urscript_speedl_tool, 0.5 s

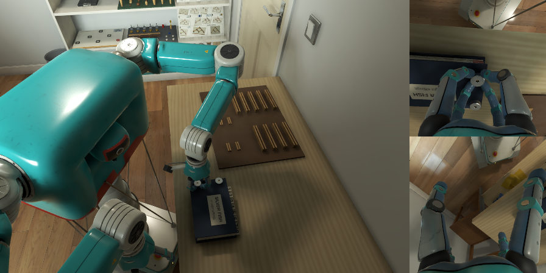R -152 649 189, -1 100 -1, 99 2 16, 126, tips 0 -72 123, 95 0 110, 0 72 123, -95 0 110. L -25 731 459, -1 100 1, -84 -1 55, 19, tips 0 16 123, 17 0 123, 0 -16 123, -16 0 123. Base. Camera 1549, 0 74 67, 100 0 0

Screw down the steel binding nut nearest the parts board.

speedl(in_tool([0.000, 0.000, 0.000, 0.00, 0.00, 0.00]), a=5) # right
rq_move(0) # right
set_thumb([0.000, 0.000, 0.000]) # right
set_index([0.000, 0.000, 0.000]) # right
set_middle([0.000, 0.000, 0.000]) # right
set_ring([0.000, 0.000, 0.000]) # right
speedl(in_tool([0.000, 0.000, 0.001, 0.01, 0.00, 2.24]), a=5) # left
rq_move(247) # left
set_thumb([0.000, 0.000, 0.000]) # left
set_index([0.000, 0.000, 0.000]) # left
set_middle([0.000, 0.000, 0.000]) # left
set_ring([0.000, 0.000, 0.000]) # left
set_base([0.000, 0.000, 0.000])
